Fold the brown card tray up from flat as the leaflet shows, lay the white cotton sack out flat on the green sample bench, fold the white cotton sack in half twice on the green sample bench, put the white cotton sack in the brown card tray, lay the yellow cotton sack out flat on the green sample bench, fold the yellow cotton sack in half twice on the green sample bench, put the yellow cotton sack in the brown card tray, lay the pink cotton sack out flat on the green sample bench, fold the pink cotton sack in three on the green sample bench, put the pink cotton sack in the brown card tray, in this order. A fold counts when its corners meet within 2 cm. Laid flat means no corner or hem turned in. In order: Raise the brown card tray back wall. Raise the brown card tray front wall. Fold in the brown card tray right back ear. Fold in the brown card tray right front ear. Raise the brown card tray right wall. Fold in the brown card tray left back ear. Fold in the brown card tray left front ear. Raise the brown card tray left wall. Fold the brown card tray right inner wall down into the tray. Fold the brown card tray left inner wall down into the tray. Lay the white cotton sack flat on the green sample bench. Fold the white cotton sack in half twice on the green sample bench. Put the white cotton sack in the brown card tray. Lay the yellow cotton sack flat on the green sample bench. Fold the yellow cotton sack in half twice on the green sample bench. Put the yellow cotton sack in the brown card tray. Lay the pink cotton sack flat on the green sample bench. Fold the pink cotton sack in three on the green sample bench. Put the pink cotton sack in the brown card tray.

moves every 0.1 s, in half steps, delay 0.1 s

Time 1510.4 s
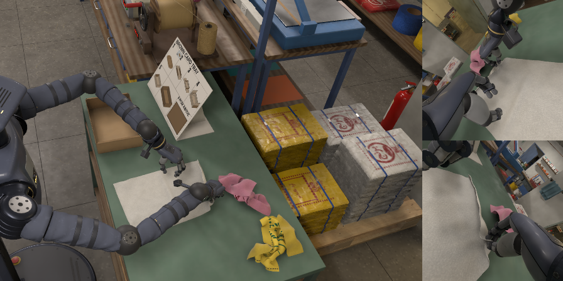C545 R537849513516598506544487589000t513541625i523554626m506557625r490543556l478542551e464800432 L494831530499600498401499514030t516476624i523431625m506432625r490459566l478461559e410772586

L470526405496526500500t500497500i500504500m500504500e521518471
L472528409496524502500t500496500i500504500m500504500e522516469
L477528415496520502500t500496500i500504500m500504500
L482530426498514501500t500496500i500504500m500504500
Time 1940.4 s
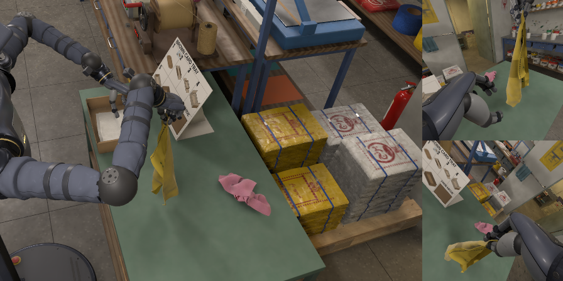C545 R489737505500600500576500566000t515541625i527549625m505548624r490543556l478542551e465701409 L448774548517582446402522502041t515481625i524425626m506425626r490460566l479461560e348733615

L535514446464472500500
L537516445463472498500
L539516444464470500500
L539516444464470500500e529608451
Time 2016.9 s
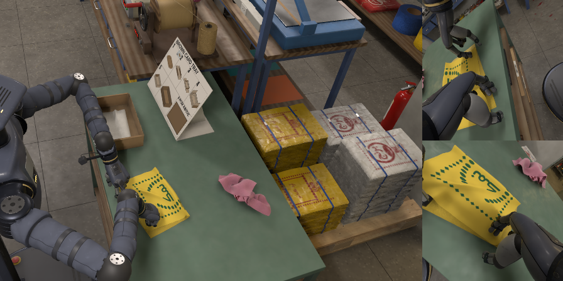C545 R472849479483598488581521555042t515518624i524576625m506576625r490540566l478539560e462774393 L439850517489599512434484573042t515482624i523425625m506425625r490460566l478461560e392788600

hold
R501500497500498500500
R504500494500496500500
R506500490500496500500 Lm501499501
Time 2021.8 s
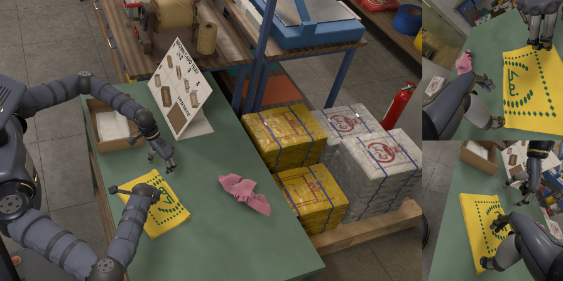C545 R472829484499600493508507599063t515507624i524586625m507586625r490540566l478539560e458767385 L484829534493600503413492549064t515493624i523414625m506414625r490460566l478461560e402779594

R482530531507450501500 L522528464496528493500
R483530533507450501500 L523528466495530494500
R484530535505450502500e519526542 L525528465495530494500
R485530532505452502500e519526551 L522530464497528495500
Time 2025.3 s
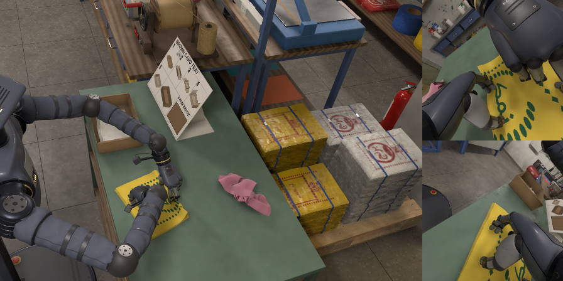C545 R466851498500600501441499581060t515508624i524583626m507582625r490540566l478539560e466784406 L492851517502600499440502580058t514491624i524418625m506418625r490460566l478461560e411795578

R499510498t500505500i500495500m500495500 L501512502i500505500m500505500
Rt500506500i500495500m500495500 Lt501495500i500505500m500505500
Ri500495500m500495500 Lt501494500i500505500m500505500
Rt501506500i500495500m500495500 L500510500i500505500m500505500
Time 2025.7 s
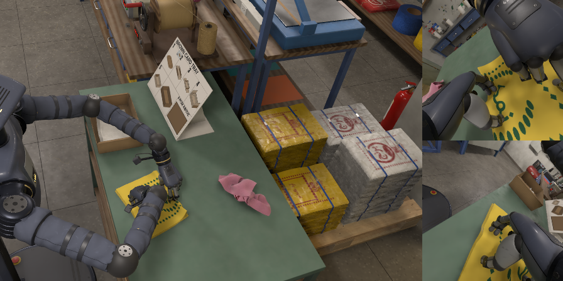C545 R466851498500600502441499581053t514510624i524578626m507577625r490540566l478539560e466784406 L492851518502600499440502580050t514488624i524424625m506423625r490460566l478461560e411795578

R502512499t501506500i500495500m500495500 Li500505500m500505500
Ri500494500m500495500 Lt501495500i500505500m500505500
Rt500506500i500494500m500495500 Li500505500m500505500
R499510498i500494500m500495500 L501512502t501495501i500505500m500505500
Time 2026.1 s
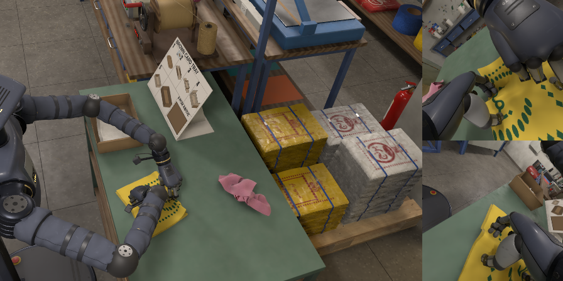C545 R466851498500600502441498581044t515513624i524573626m507571625r490540566l478539560e466784406 L492851517502600499440502580040t514485624i524430625m506430625r490460566l478461560e411795578

Rt500506500i500494500m500495500 Lt501495501i500505500m500505500
Rt501506500i500494500m500495500 Li500505500m500505500
Ri500494500m500494500 L500512500t500494500i500505500m500505500
Rt501505501i500494500m500494500 L502510499t500493500i500505500m500505500
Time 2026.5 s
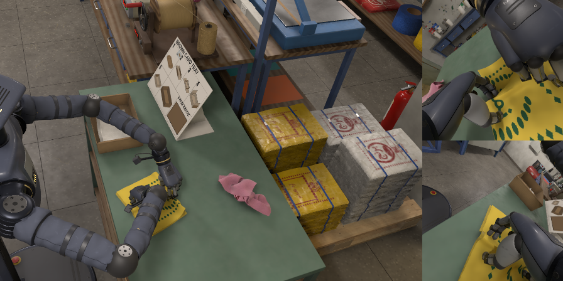C545 R465851498500600502441498581033t514518624i524566626m507565626r490540566l478539560e466784405 L492851518502600499440502580031t515482625i524436625m506436625r490460566l478461560e411795578

R502512499t501505501i500494500m500494500 Lt501493500i500505500m500505500
Rt500506500i500494500m500494500 Lt501493500i500505500m500505500
R502512499t500508500i500494500m500494500 Lt501493500i500506500m500505500
Rt500509499i500494499m500494499 Lt501492500i500506500m500505500
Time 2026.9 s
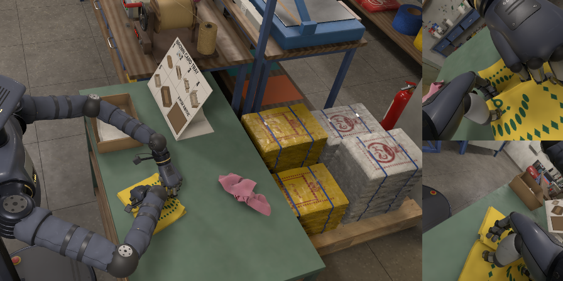C545 R466850498500600502441498581024t515520625i524559626m507559626r490540566l478539560e466784406 L492850517502600499440502580021t514477625i524441626m506441625r490460566l478461560e411795578

R501510497i500494499m500493499 Lt501492500i499506500m500505500
Rt501508500i500494500m500494500 Lt500492500i499506500m500505500
Rm500494500 Lt500492499i500506499m500505500
R500510500t501507500i500495499m499494499 Lt500491499i500506498m500506499
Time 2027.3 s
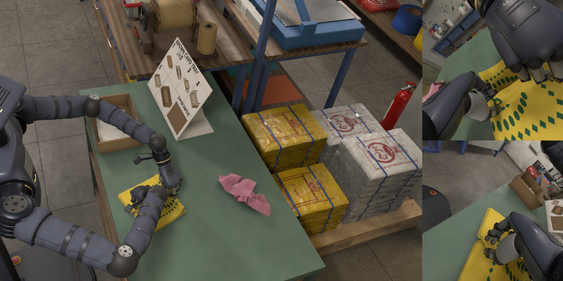C545 R466850498500600502441498581009t514527625i524551626m507551626r490540566l478539560e466784405 L492850517502600498440503580007t515470625i524448626m506447626r490460566l478461560e411795578

R500512500t501504499m499498499 Lt500494499i499503499m500502499
Rt501509498i499496499m499496498 Lt501489497i498505498m500503498r500500499l500500499
Rt502513497i498495498m499494497r500500497l501500498 Lt502485496i498507498m500505497r500500497l500500497
Rt502515496i498494498m499493497 Lt502483495i498508497m499506497l501500497
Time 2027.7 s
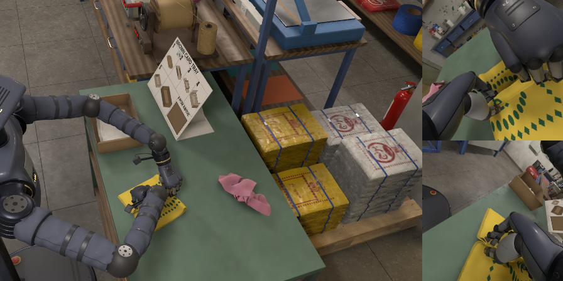C545 R466850498500600502441498581005t514529625i524548625m506549626r490540566l478539559e466784405 L492850517502600498440503580004t514468625i524449626m506449626r490460565l478461559e411795578

Rt502515496i498495498r500500497l501501497 Lm499506497r500500497
Rr500500497l501501497 Lr500500497l501499498
Rm500494497 Lt503486496l501499498
Rr500500497l500500498 Lr500500497l500500498
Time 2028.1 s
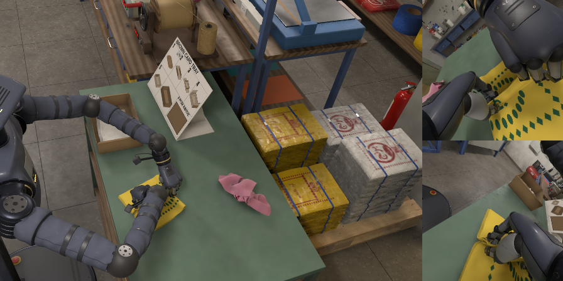C545 R466850498500600502441498581003t514530625i523547625m505548626r490540562l479540556e466784406 L492851517502600498440503580001t513466625i524451625m506449625r490460562l479460556e411795578

Rr500501497l500500498 Lr500499497l500500498
Rl500500498 Ll500500498
Rt503520494i498492497m499491495r500501498l500501498 Lt504480493i497509496m499508496r500499498l500499498
R501510497t504526491i497490495m499489493r500501498 Lt504475490i496512495m499511494r500499498l500499498
R501508497r500501498l500501498 L500506504t504474490
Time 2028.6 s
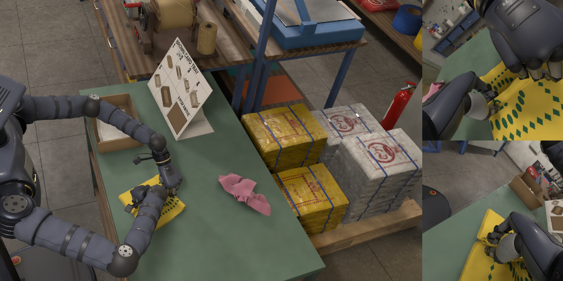C545 R466850498500600502441498581003t514530624i524547625m505548625r490541558l479540553e466784406 L492851517502600498440503580001t513466625i525451625m506449625r490459558l478460553e411795578

R501504497t504526491m501489494 L499502503r500499499l500499499
R499490498i495491496r500501499l500501499 L501488502r500499499
R499466498 L501466502
R500452500 L501450502r500499499
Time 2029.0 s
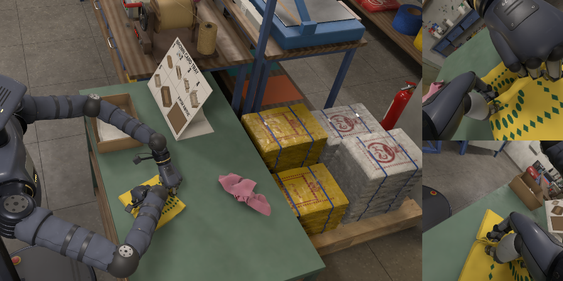C545 R466850498499600502441498581001t514532624i525547625m504549626r490542557l478541551e466784405 L492850517501600498440502580000t513465625i526452625m505449625r490458557l478458551e411795578

R497456499i497489495m501488493 L498454501
R497470499 L500470500
R500488500i496489495
Rt503526491m500487493
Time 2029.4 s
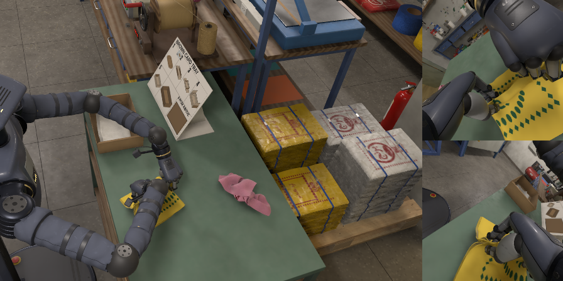C545 R466841498499600502441498581001t514531624i526546624m505549626r490543556l478542551e466780404 L492841517501600498440502580000t513465625i526452625m505449625r490457556l478458551e411791580

hold
hold
hold
R497478499500498500500 L495476503
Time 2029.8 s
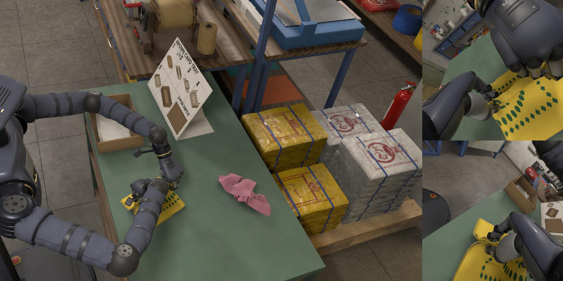C545 R466841498499600502441498581001t514532625i524548625m507549626r490543556l478542551e466780404 L492841517501600498440502580000t513465625i526452625m505449625r490457556l478458551e412791580

R495452498498496501500e503472496 L491452505500498500500
R489424497498494501500e503460496 L486424507500494500500e496458522
R483408493501490502500e501462493 L476408506503490501500e495444525
R471410483505484504500e496470484 L459408499505484504500e489442528
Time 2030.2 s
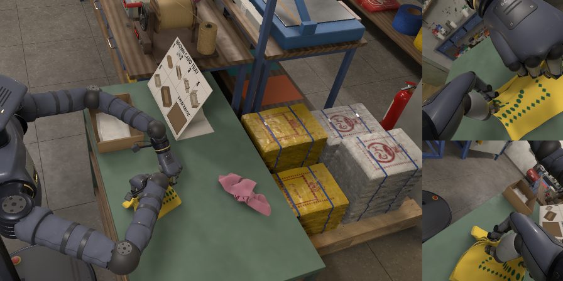C545 R465831498499600501439498579001t514532625i524548625m507549626r490543556l478542551e466775404 L491831518501600498439502579000t513465625i526452625m505449625r490457556l478458551e411786583

R456424471506478508500e493480472 L438422489506478508500e485446528
R448436459508474512500e489488470 L424434483510474511500e482444527
R442446453509472513500e486496464 L416444476511472512500e490442516
R441464442510470515500e482506455 L414462463510472515500
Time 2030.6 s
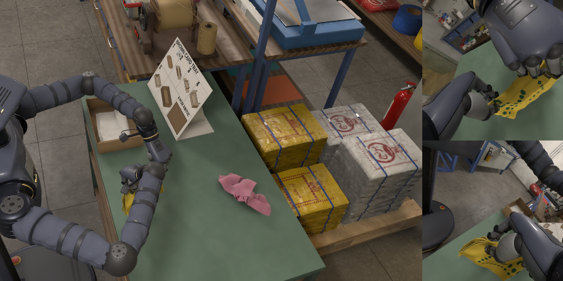C545 R458815494495600505429493570001t514532625i524548625m507549626r490543556l478542551e465770398 L481816517498600502429497570000t513465625i526452625m505449625r490457556l478458551e408774589

R442482431508470516500e477514451 L414480450510472515500
R444494425506472517500e474518448 L414492441511470517500
R445498423507472519500e471512447 L413496439510470520500
R445498423507470519500 L412498437509470518500
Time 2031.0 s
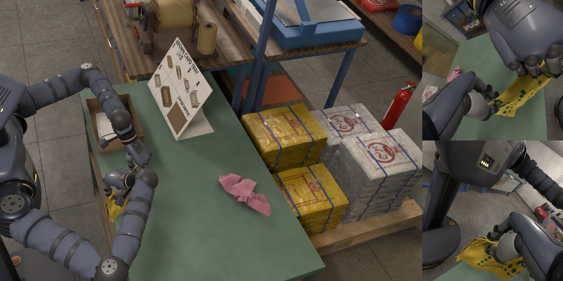C545 R443808479481598510416479550001t514532625i524548625m507549626r490543556l478542551e460772388 L459808507485599508415483550000t513465625i526452625m505450625r490457556l478458551e409764587

R445496427508472516500 L415498440509472518500
R454498440505478515500 L431498452507478514500
R469500457504484512500 L449500466505484511500
R485500479501490506500 L472500485504490507500
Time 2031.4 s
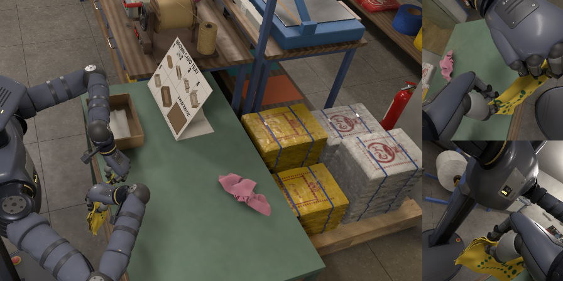C545 R431807463467594511411466531001t515532625i524548625m507549626r490543556l478542551e453775378 L442808495472596509410471532000t513465625i526452625m505450625r490457556l478458551e416759578

hold
hold
L498500501
hold
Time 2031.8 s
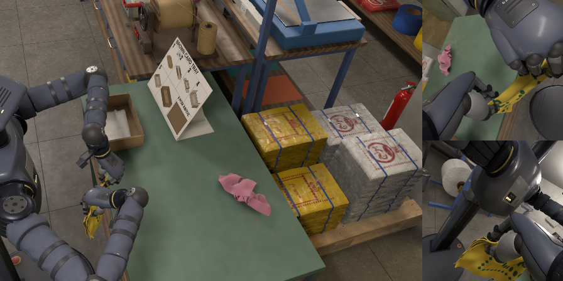C545 R429807461464593510411463527001t515532625i524548625m507549626r490543556l478542551e452775377 L438808493469595509409468527000t513465625i526451625m505450625r490457556l478458551e417758575

B500500502
B500500510
B500500522
B500500536
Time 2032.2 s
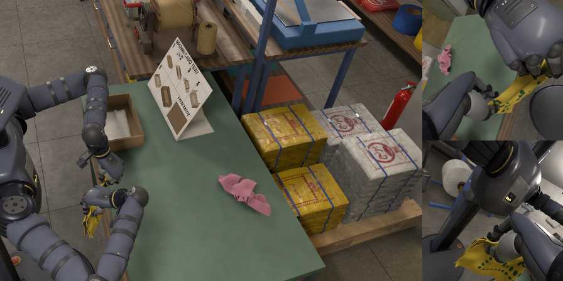C545 R429807461464593510411463526001t515532625i524548625m507549626r490543556l478542551e453775378 L438807493469595509409468526000t513465625i526452625m505450625r490457556l478458551e416758575

L498502505 B500500547
R499500503 B500500557
R499500503 L497500504 B500500565
L497500504 B500500571
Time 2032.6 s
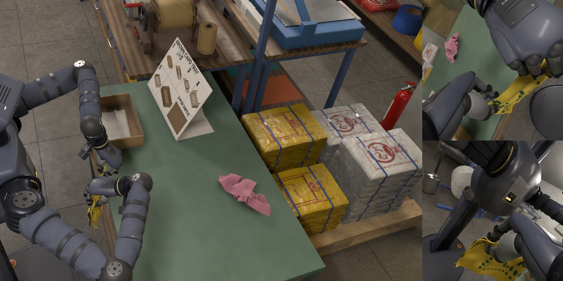C545 R430807470463593506409463516001t515532625i524548625m507549626r490543556l478542551e465775392 L435808503468595506407468516000t513465625i526451625m505450625r490457556l478458551e402758583

B500500575
B500500576
B500500575
B500500571
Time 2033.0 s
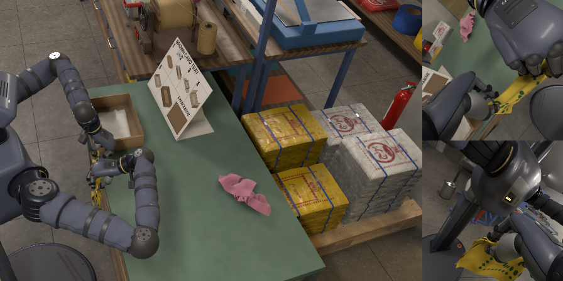C545 R428807490463593497407463493001t515532625i524548625m507549626r490543556l478542551e481775420 L426808523468595498406468493000t513465625i526451625m505450625r490457556l478458551e376758592

Lt505474490 B500500566
B500500558
B500500548
B500500536
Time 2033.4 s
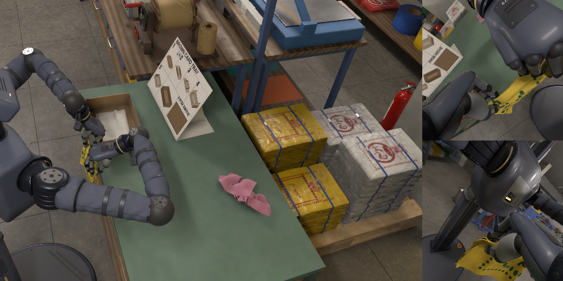C545 R424807505465593489411463475001t515532625i524548625m507549626r490543556l478542551e489775447 L414808537469595491409468474000t513465625i526451625m505449625r490457556l478458551e352758595

B500500524
L501500497 B500500511
R503500496
hold
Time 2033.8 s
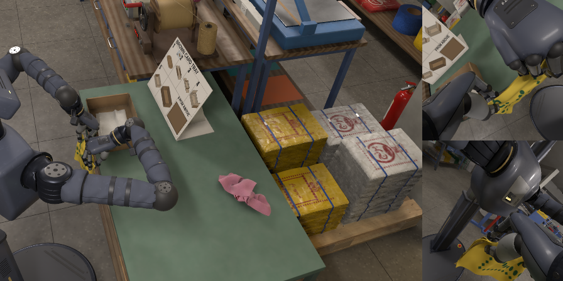C545 R421807511466593486413463468001t515532625i524548625m507549626r490543556l478542551e491775458 L409808542470595489411468467000t513465625i526451625m505449625r490457556l478458551e343758595

hold
hold
hold
L500500500
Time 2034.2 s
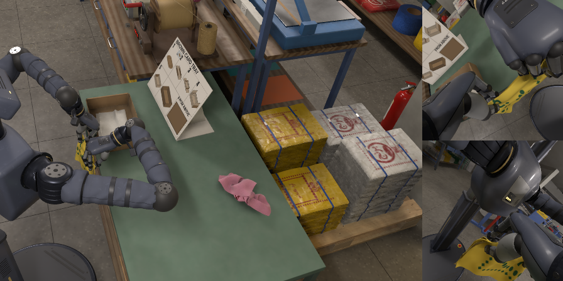C545 R421807510465593487413463468001t515532625i524548625m507549626r490543556l478542551e490775458 L409808541470595489411468467000t513465625i526451625m505449625r490457556l478458551e343758595

hold
hold
hold
hold
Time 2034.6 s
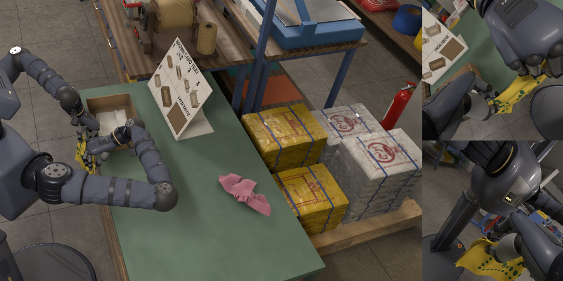C545 R421807510465593487413463468001t515532625i524548625m507549626r490543556l478542551e490775458 L410808541470595489411468467000t513465625i526451625m505449625r490457556l478458551e343758594

hold
hold
hold
hold
hold
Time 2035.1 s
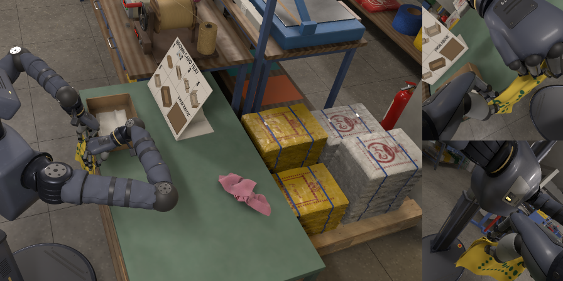C545 R421807510466593487413463468001t515532625i524548625m507549626r490543556l478542551e490775458 L410808541470595489411468467000t513465625i526451625m505449625r490457556l478458551e343758594

hold
hold
hold
R500518500498500505500 L500518500498500505500
R502538499497500511500 L501538502497500511500
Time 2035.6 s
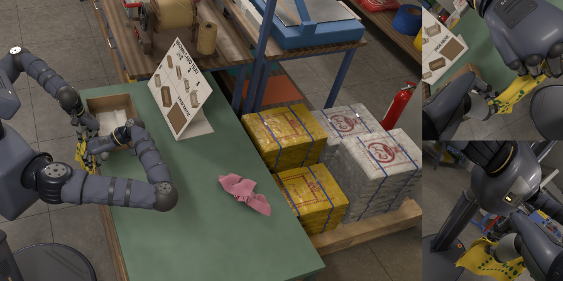C545 R421808510465593487413463468001t515532625i524548625m507549626r490543556l478542551e491775458 L409808541469594489411467467000t513465625i526451625m505449625r490457556l478458551e343758594

R504562500495500516500 L505562502493500517500
R508578503492500520500 L507576501492500520500
R508584503491500522500 L508582503490500521500
R513580504492500520500e493538513 L513578504492498520500
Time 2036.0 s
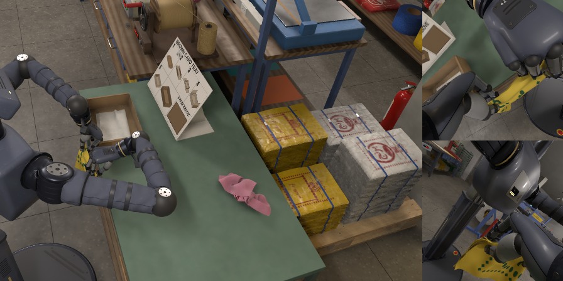C545 R422822510453586482419450470001t515532625i524548625m507549626r490543556l478542551e490782457 L410822541457589484417454469000t513465625i526451625m505450625r490457556l478458551e347765594

R533564512496500513500e495524516 L532564510494498514500
R553548520497500508500i496488495 L553550520497500508500
R564540524498500505500 L565540525498500505500
R567536526500500504500t502526490 L570534527499500503500
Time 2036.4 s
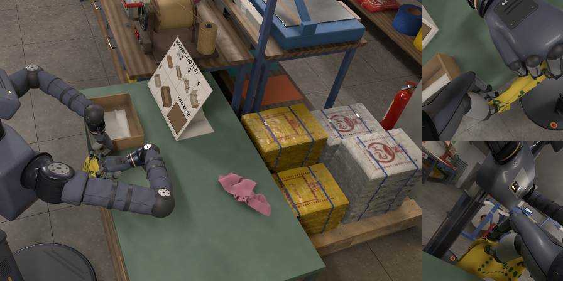C545 R430835513444580479425441472001t515532625i525547625m507549627r490543556l478542551e488789460 L418835544448583480422444471000t513465625i526452625m505450625r490457556l478458551e354774590

R570532527i494491496 L570530527
R567528526 L567528526500500500500e544530464
R565526525499498498500i495490495 L565526525e539536462
R562524525i498488494 L563524526e543520460
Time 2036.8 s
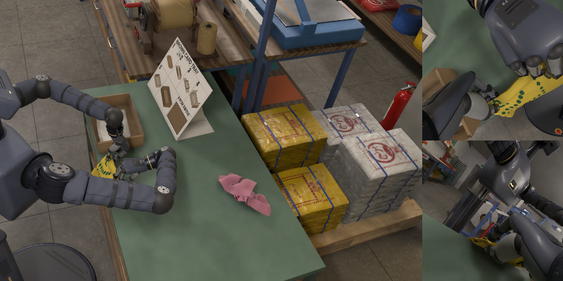C545 R445842519443579479426439472001t514532625i521548625m507549626r490543556l478542551e487792466 L433842550446582479423442471000t513465625i526452625m505450625r490457556l478458551e364779582

R559520524501500497500e494502537 L562520525503500496500
R558516522i501487495 L558516522
R556512521502500495500 L556512521504500494500
R550512519503498489500 L553508520503500489500
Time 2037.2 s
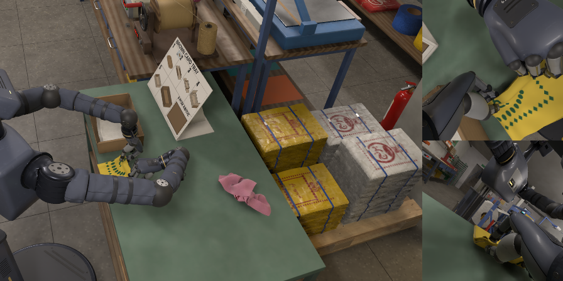C545 R458846524443580479425440472001t514532625i517548625m507548626r490543556l478542551e486793474 L446846555447582480423443471000t513465625i526452625m505450625r490457556l478458551e373783573

R545506518506498481500 L546504519507500483500
R537502515508500476500 L539500516511500477500
R528498511509500478500 L529498512509500478500
R520498508507500483500 L520498508506500481500
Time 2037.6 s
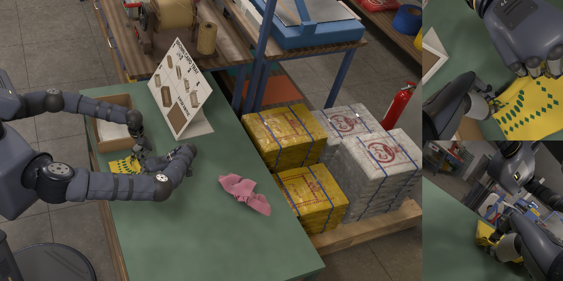C545 R468847528455588483418452469001t514532625i517548625m507548626r490543556l478542551e485792479 L456847558458589485416455468000t513465625i526452625m505449625r490457556l478458551e377783568

R511500503 L510498506503500489500
R503500501501500497500
hold
R500500500 L500500500
hold
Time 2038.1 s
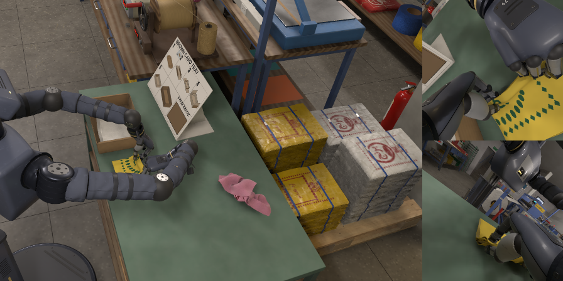C545 R470847529460590485416457468001t514532625i517548625m507548626r490543556l478542551e486790478 L459847559464592486414461467000t513465625i526452625m505449625r490457556l478458551e376783570

Rt503526491 Lt505475490
Rt503517494i504494497m499497496r500500502l500499501 Lt504484494i496503498m501503497r500501502l501501501
Rt501501499i505506501m501514500r500498506l501499503 Lt503501499i499489501m502488500r500501503l500501503
Rt501489500i503524501m500523500r500498505l501497506 Lt502514500i498476500m501480500r500502508l500502504
Rt500485500i502524500m499522499r500498507l501498507 Lt501518500i499477499m501478500r500501505
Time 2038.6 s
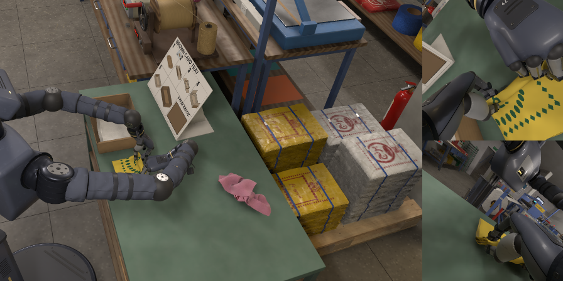C545 R470847529460590485416457468005t515533624i522552625m507555625r490541560l478541553e486790478 L459847559464592486414461467005t515464624i525445626m506443625r490458558l478459553e376783570

Ri501519499m499515499 Li499484499m500486500l501501505
Rm500506500r500500502 Lt500506500r500500502l501501504
Rt500499500i500502500r500500501l500500501 Li500499500m500499500
Lr500500502
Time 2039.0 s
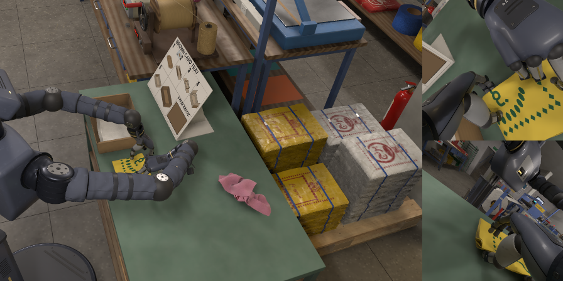C545 R470847529460590485416457468041t515519624i523574625m506575625r490540565l479539559e486790478 L459847559464592486414461467041t515481624i524425625m506425625r490459564l479461559e376783570

Lr500500502l500500501
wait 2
R498496501 L499496498
R495476498504500494500 L495476498504500494500
R490454494504502487500e516464465 L489454497504500487500
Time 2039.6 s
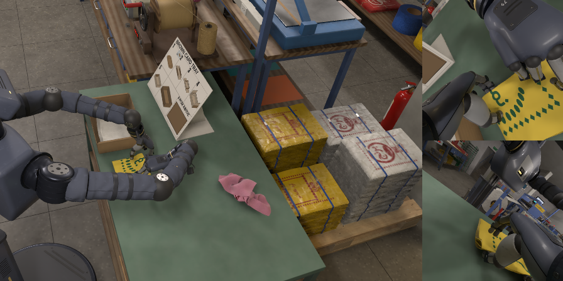C545 R470847529460590485416457468040t515519624i523574625m507575626r490540566l479539559e486790478 L459847559464592486414461467041t515481624i524426625m506425625r490459566l479461560e376783570

R486436489508506480500e519450445 L482436496506500481500
R483428484509514478500 L480432497506500481500
R491444478509528478500 L482448500504500487500
R497466472508538480500 L487470505504500494500
